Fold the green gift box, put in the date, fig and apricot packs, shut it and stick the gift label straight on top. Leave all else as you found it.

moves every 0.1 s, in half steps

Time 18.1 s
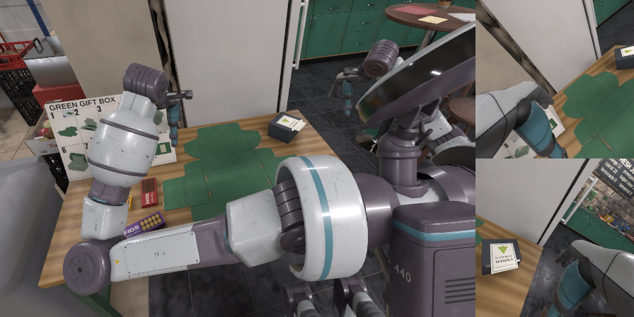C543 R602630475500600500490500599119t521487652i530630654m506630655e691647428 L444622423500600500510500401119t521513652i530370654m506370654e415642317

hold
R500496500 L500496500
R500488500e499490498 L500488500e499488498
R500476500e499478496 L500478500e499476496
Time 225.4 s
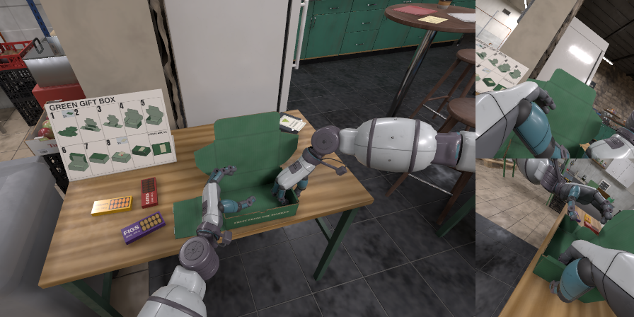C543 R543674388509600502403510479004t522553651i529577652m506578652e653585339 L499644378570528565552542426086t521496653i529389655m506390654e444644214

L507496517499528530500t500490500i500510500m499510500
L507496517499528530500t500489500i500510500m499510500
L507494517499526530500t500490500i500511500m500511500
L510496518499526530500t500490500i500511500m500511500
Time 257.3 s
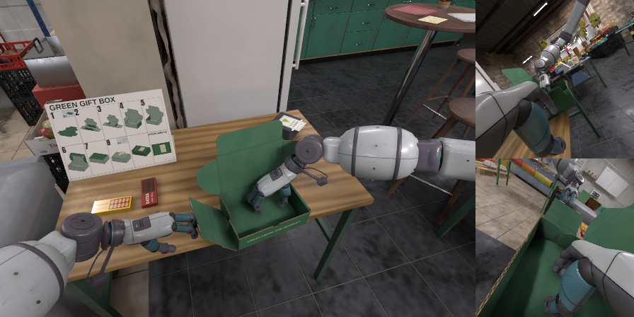C543 R524673380499600500402499480055t521520653i530596655m506596655e645589340 L457660341540589520420545461056t521480654i530404654m506404654e397576225

L537472533503506491500e512536511
L549466540502504492500e515540514
L558462543503502493500e515532519
L565468538
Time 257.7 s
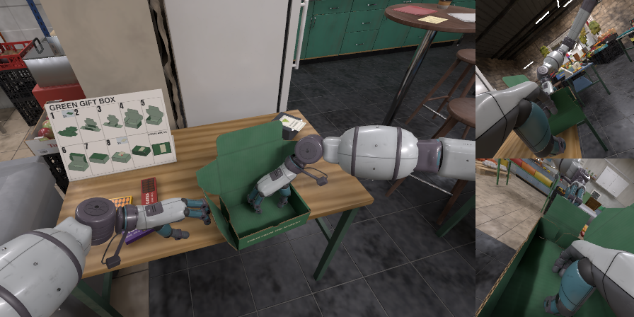C543 R524673380500600500402500480055t521520653i530596655m506596655e645589340 L467652349545587521421550464056t521480654i530404654m506404654e400583228

L567476535
L566486530m500500501
Rt501500501 L563494530
Ri500501500 L558500528500500500500e511504534
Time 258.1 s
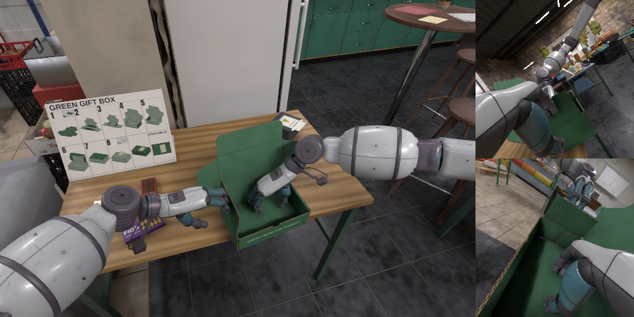C543 R524673380500600500402500480055t521520653i530596655m506596655e645589340 L481649354545587521421550464056t521480654i530404654m506405655e402585234

L554510526499500503500
L551520526497500507500
Rt501499500 L548528525493500512500
L543532521489500519500i500496501
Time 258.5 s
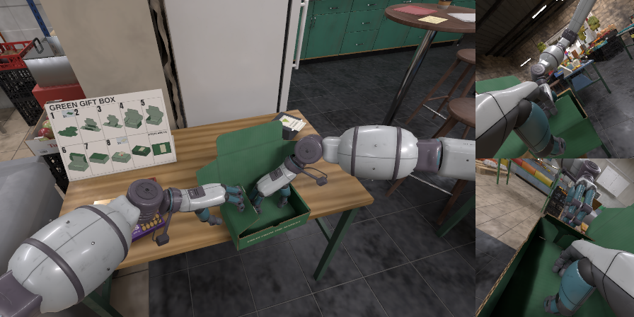C543 R524673380500600500402500480055t521520653i530596655m506596655e645589341 L490653358540590518418544463055t521480654i530406654m506405655e405585242

L534532518487500528500m500499500e509454559
L523530513486500533500m500498500
Rm499501500 L517526510485500534500
L510528508484500533500i500501500m500498500
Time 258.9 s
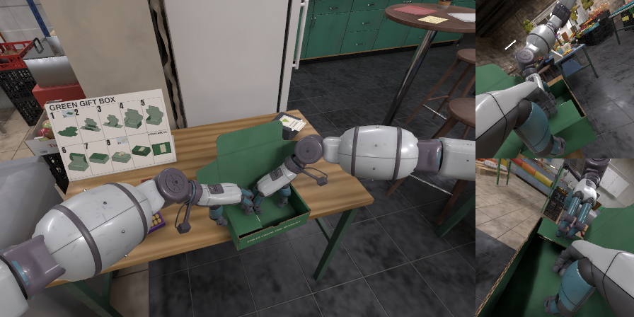C543 R524674380500600500402500480056t521520653i530596655m506596654e645589340 L495658360519598509411521460056t521480654i530403655m506405654e407575255

L506524508487500528500
L500518507492500517500
hold
Rm501500500
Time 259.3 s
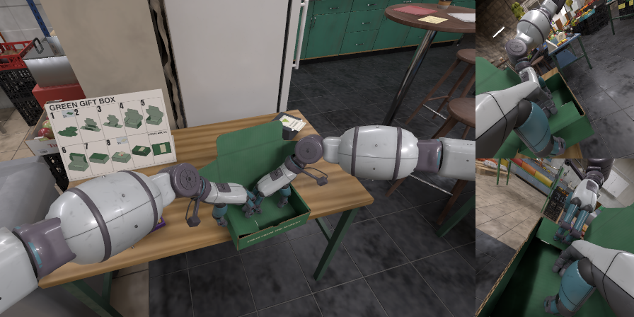C543 R524674380500600500402500480056t521520653i530596655m505597654e645589340 L495660360509599505409511459057t521480654i530404655m506403654e409569261

L498506504
L499508506498500501500t500496500i500504500m500502501
L501510512496498505500t500494500i500506500m500506501
L498514516496498508500i500506499m500499500e510484525
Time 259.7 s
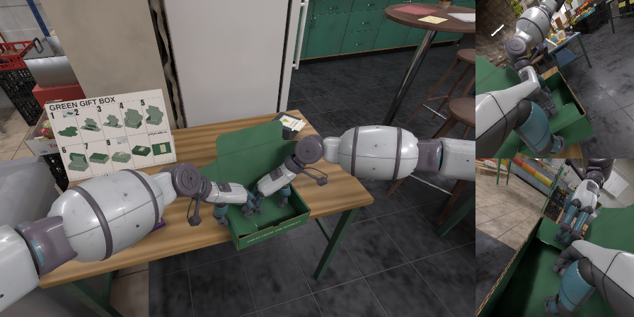C543 R524674380500600500402500480056t521520653i530596654m506597654e645589340 L495661361507600504410509458049t521477654i530408655m506405655e409569262

Rt502499501i501501501 L499520513494500509500t500495500i500506500m500498500
L498524508494500509500t501494499i500505499m500503499
L496524505495500511500
Ri500501500 L495518503496500508500t500494499m500505500
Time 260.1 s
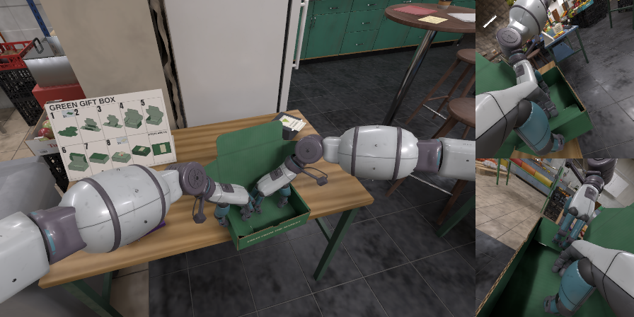C543 R524673380499600500402499480056t522520653i530596655m506597654e645589340 L494664361501600501409501458043t522473653i530413654m506407654e411566267

Rt501499501 L495514503t500494499i500503500m500503500
L495514503
Li500504500m500502500
Lt500495499i500504499m500503499
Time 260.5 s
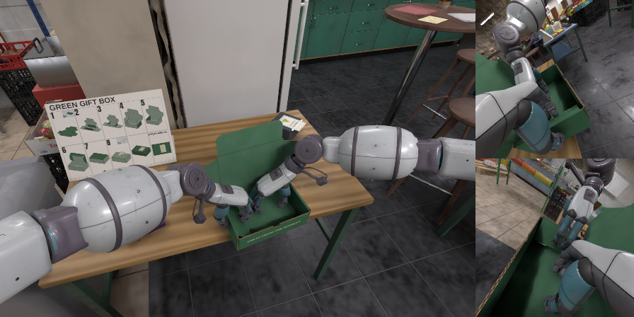C543 R524673380500600500402500480056t522520654i530596655m506597654e645589341 L493665361500600500409500458037t522470653i530415654m506410654e412567268

Rt501498500 Lt500494499i500505499
Lt500493499i500505499m500503500
Lt501492499i500505499
Ri499501500 Lt501491499i500506499m500502500
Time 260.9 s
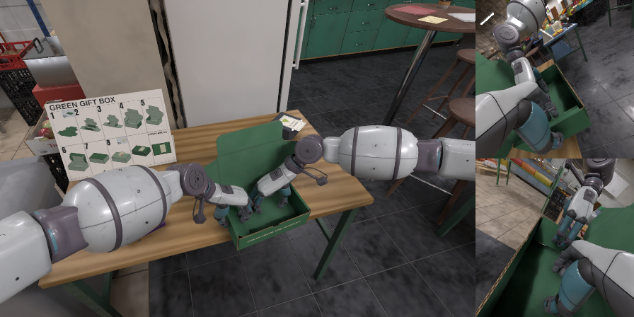C543 R524673380499600500402499480056t522520653i530596655m506597654e645589340 L493666361500600500409500458034t522469653i530416654m506413654e412567268

L501504504500500500500t501490499i500507499m500502500
Lt501488498i500508499m500503500
Rt501499501
Lt500492498i500505499
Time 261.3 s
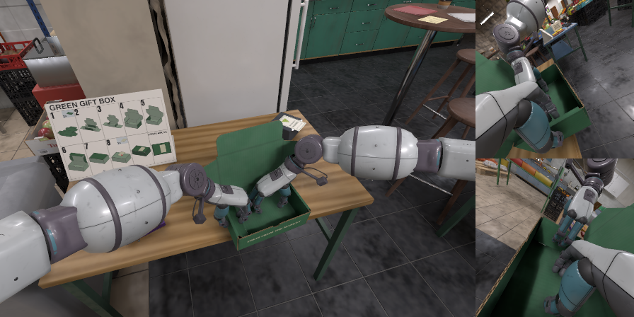C543 R524674380500600500402500480056t521520653i530596654m506597654e645589340 L493666361500600500409500458029t522467653i530420654m506416654e411566268

Ri500502500m500499500 Lt500495499i500502500m500499500
Lt500494499
L498508504t501483496i499509498m500503499
L494512502t501482496i499510497
L490516500t501480495i499511497m500505499
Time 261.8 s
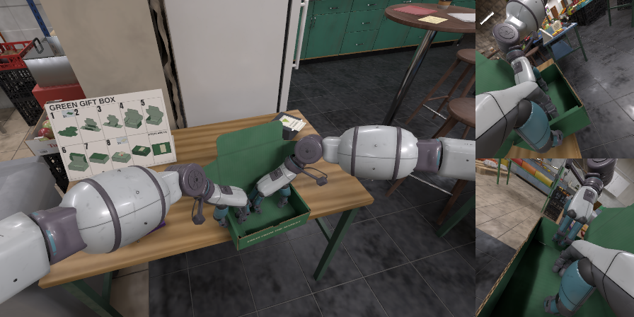C543 R524674380500600500402500480056t521520653i530596654m506596654e645589341 L492666360500600500409500458023t522464652i530422654m506418653e411567267

L490516500t501483496i500510497m500504499
Rm499500500 L493514500t501484496i500511497m500504499
L494512502i500512496m500504499
Lt502485496i500513496m500504499
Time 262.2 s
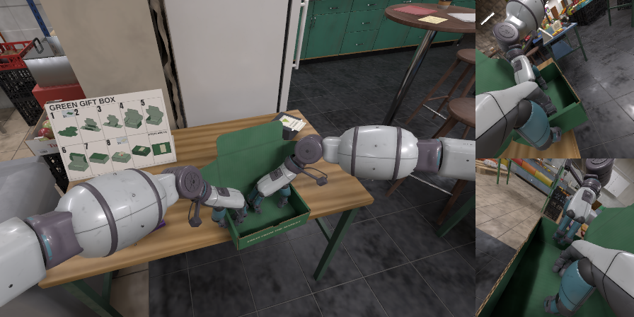C543 R524674380500600500402500480056t521520653i530596654m505596654e645589341 L490667360500600500409500458014t522457651i530424653m506422652e410567266

Ri500501501 L497512502t502484495i500514495m500505499
Lt502483495i500515495
Lt501482494i500516495m500505499
Rm501500500
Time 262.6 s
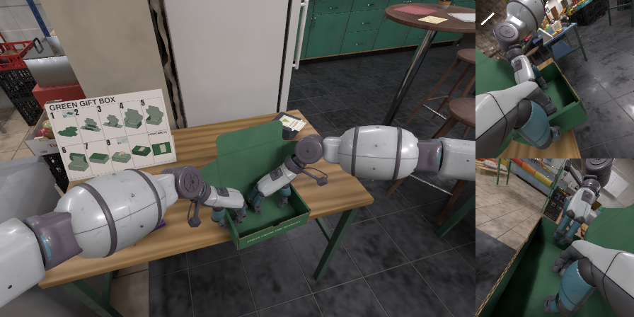C543 R524673380500600500402500480055t521520653i530596655m505596654e645589340 L490667360500600500409500458010t522456651i530426653m506424652e410567265

L498510504t502481493i499516494m500506498
Ri501501500 Lt502480493i499516494
Lt502481493
Ri501502500 Lt502480493i499515495m500504499
Rt501498500 Lt502478492i499516494m500505499
R506534498 Lt502477491i499517493m500506498
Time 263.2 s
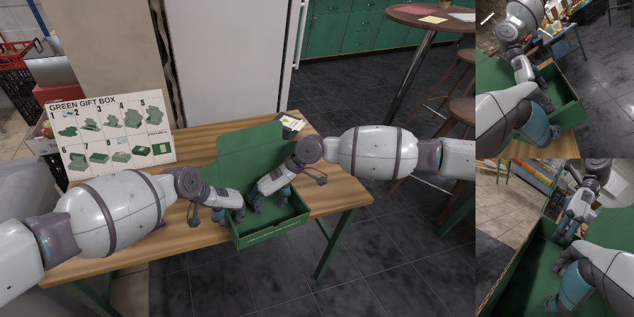C543 R524673380500600500402500480056t522520653i530596655m506596654e645589341 L490667359500600500409500458004t522453651i529430653m506428652e410567265

R508512497 L501510504t502475491i500519493m500507498
R509482496
R509444496i500501500e529472500 Lt503474489i500519492m500507497
R512408499499504503500t500500501i499499500e535452505 Lt503473488i499520491
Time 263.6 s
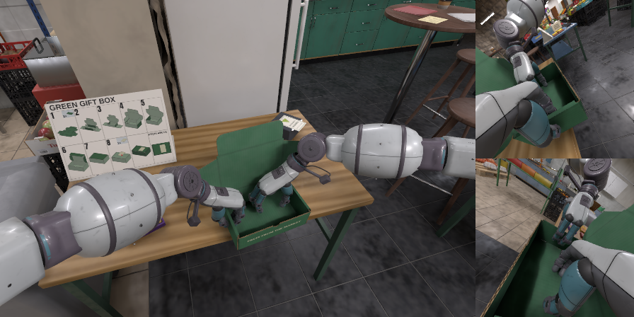C543 R525669379499600500402499480058t522518653i531598655m506596654e648587340 L490667360500600500409500458004t522453651i530430653m506428653e410567265

R521398498499508503500t499501500e544446501
R531404499498512504500e556452494 Lt503471488i500521491m501508496
R546418507500522507500 L499510506
R561442512501530512500 L498510511500502500500
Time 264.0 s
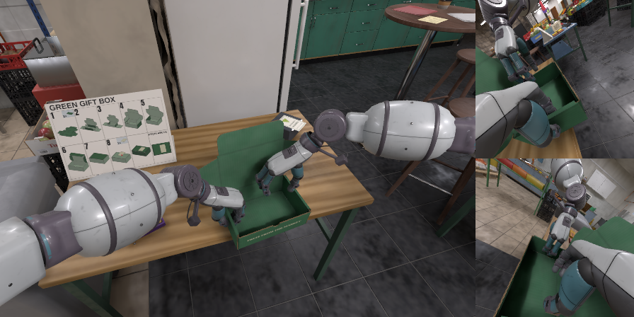C543 R531648379496600501401496490056t522520653i530597655m506596654e660576339 L490667360500600500409500458003t522453651i530430654m506428653e410567265

R571458515500534514500 L493510522500504500500t503471487i499522490m500509495
R573464516498536516500 L491510533500506500500e517508522
R572468514498536516500 L489510541500506500500
R569472513500534514500 L487510545500506500500
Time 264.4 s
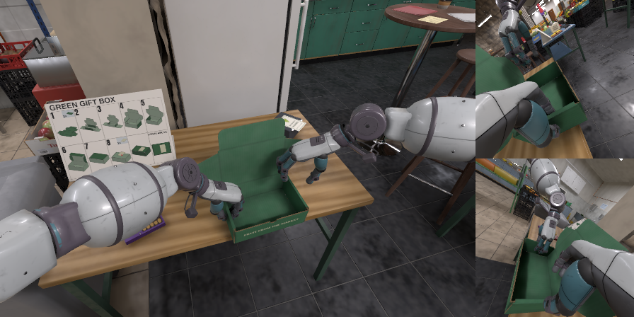C543 R545639383486599504402485515056t521519653i530596655m506596654e679572330 L488667367500600501408500462003t519453651i526430653m505427652e413569269

R566478511503534515500e576480448 L487510545498508501500
R563480511506534515500 L485510546500508500500
R562484513506534515500 L487510545500506500500
R561488515506534515500 L486510541500506500500
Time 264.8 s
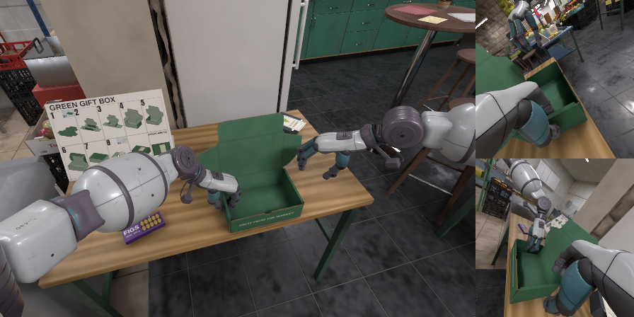C543 R558634385477597511411474537056t521519653i530596655m506596654e693568319 L485667375501600500406500466003t519453651i526430653m505427652e418572275

R559490516508534516500 L491510533m501511495e522506526
R558492514510534515500 L491510523501502502500
R554494512510534515500 L495512513501502502500
R550498510507532514500
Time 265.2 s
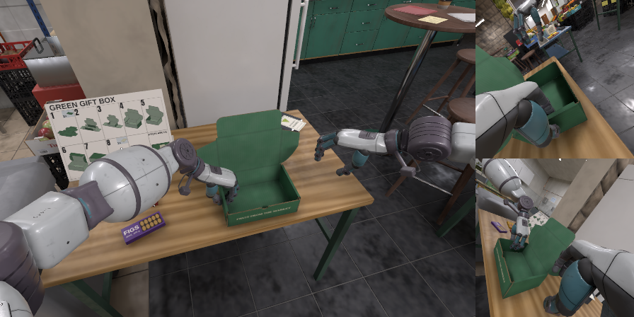C543 R570631389470593523426462556056t521519653i530596655m506596654e704570307 L484667380500600500405500469003t520453651i526430653m505428652e421573279

R533500506506520508500
R513502505502508503500
R498502504501502502500
hold
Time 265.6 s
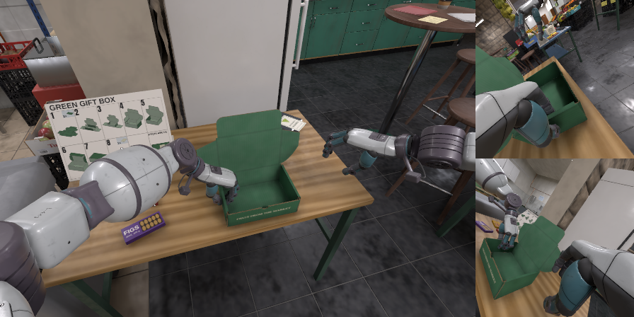C543 R574630390469591528433458561056t521519653i530596655m506596654e707573303 L484667380500600500405500469003t520453651i526430653m505428652e421573279

R498504501
Lt504473489i503521491
L498514501t504476491i503519492m501510495
L498518501499500503500t503478491i502518492m501509495
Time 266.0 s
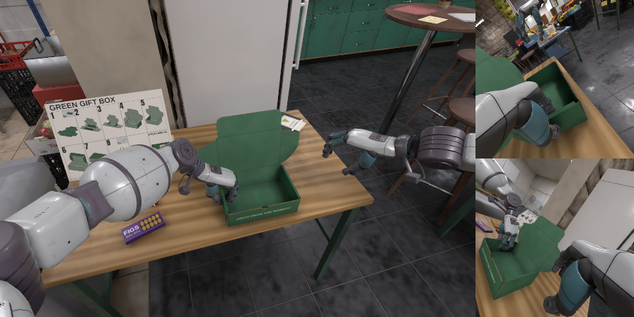C543 R574630390469591529433458561056t521519653i530596655m506596654e707573302 L484667381500600500405500469003t521453651i530430653m505428652e421573279

L500524500497500507500t502479492i500516493
L500530500497500507500t501480493i499515494m501508496
L499536498497500507500t503477491m501504499
L499542498497500507500
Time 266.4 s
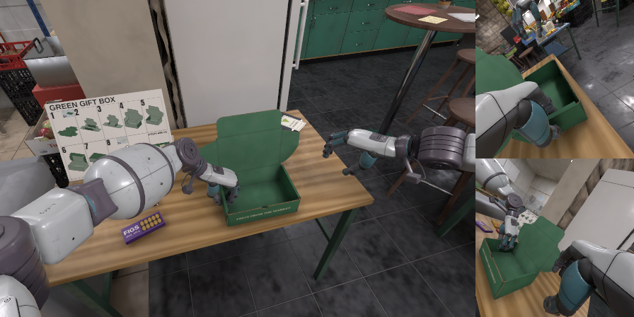C543 R574630389469591529433457561056t521519653i530596655m506596654e707573302 L484668381496600499405496469004t520454652i530431653m506429651e423572281

L497542499496500508500t504477491i500513495
L499542498497500507500
L499534498497500507500
L498534497
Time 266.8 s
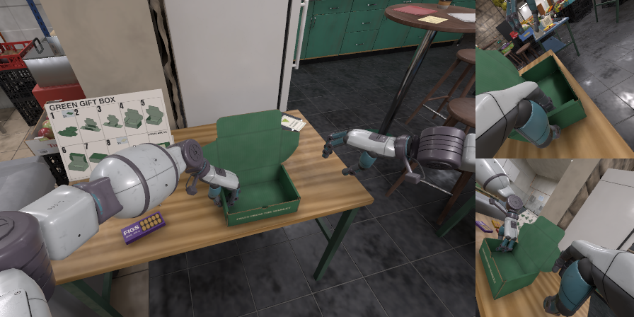C543 R574630389469591529433458561056t521519653i530596655m506596654e707573302 L484670381491600498405491469004t521454651i531431653m506428652e424572282

L498536497498502504500
hold
L498528497
hold
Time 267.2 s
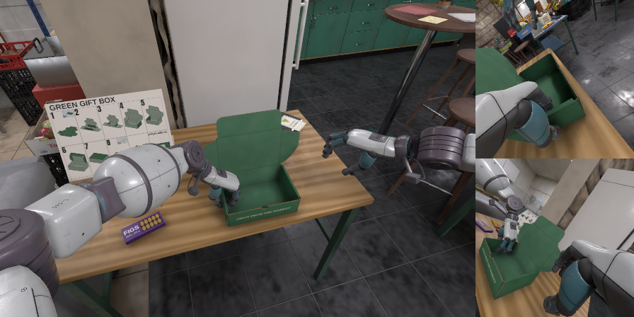C543 R574630389469591529433458561056t521519653i530596655m506596654e707573302 L484672381490599498405490469004t520454651i531431653m506428652e425572283

hold
Lt504478492
Lt504481493i499511496m500503499
L498520497t501492498i499505499m500501500
L498514497t500501500i500499500m500499500
L499512498499500498500
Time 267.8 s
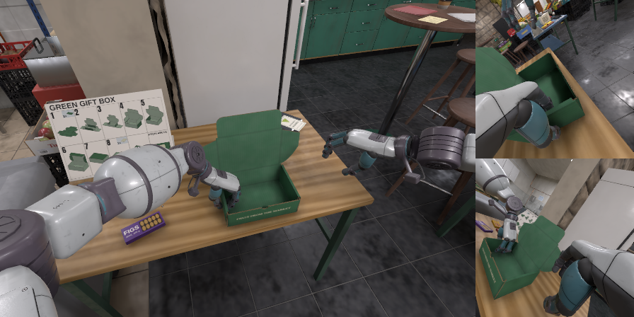C543 R574631390469591528433458561056t521519653i530596655m506596654e707573302 L484673381490599497405490469007t520456652i531429654m506427652e425572283

L497502499501500497500
L497494499501500494500t500501500i500500499m500499500
L499492498502500492500t500502500i500498500m500498500
L500496500t501507500i500492500m500492500
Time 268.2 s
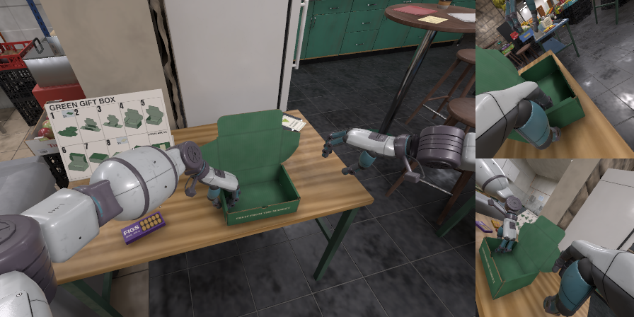C543 R574630390469591529433458561056t521519653i530596655m506596654e707573302 L484672381494600498405494469011t520458652i531428653m506425652e424573281

L500500500501500497500t501513501i500486501m500488502
Lt501510501i499489501
Lm500496502
hold
hold
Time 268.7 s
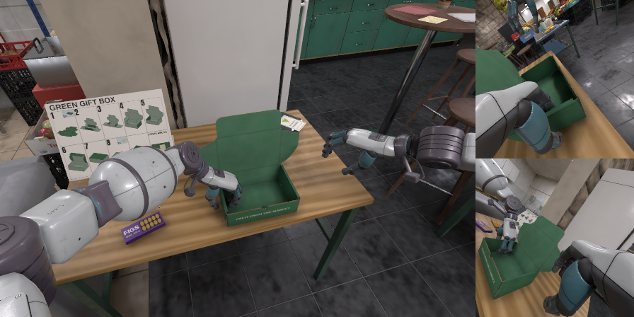C543 R574630390469591529433458561056t521519653i530596655m506596654e707573302 L484671381495600498405494469033t521469653i530415654m506415655e423574281

L501502497i500499500m499500500
L501502494
Le497494499
L501500497
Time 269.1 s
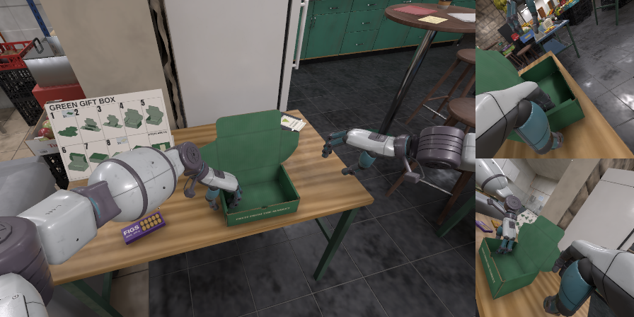C543 R574630390469591528433458561056t521519653i530596655m506596654e707573302 L484672380494600498405494469034t521469653i530415654m505415655e423573281

hold
hold
L500478500501502497500
L497450499501504494500
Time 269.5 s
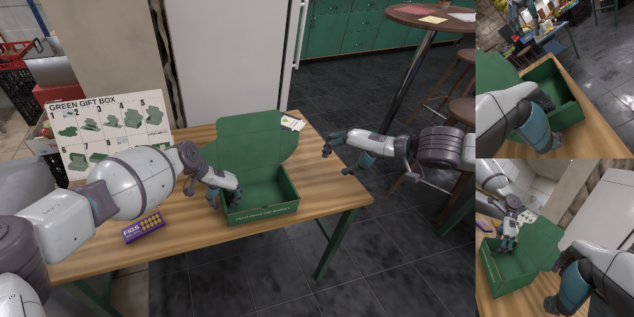C543 R574631390469591528433458561056t521519653i530596655m506596654e707573302 L484668380496600499405496470034t521469653i530415654m505415655e423573280

L494428502501504494500e482468488
L492426498501504494500e482466488
L485436496501504494500e483472485
L477456494
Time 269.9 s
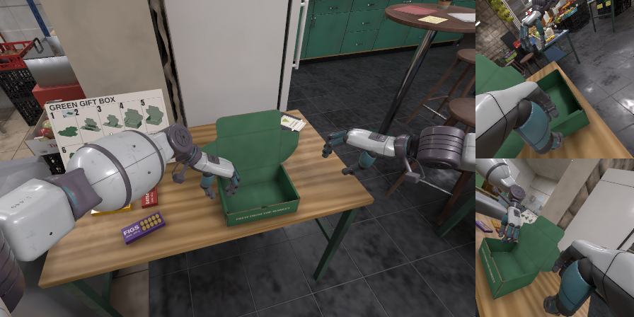C543 R574630390469591529433458561056t521519653i530596655m506596654e707573302 L482654380499600500404499473034t521469653i530415654m505415655e419566278

L471480493
L473502492
L483518492
L493524497
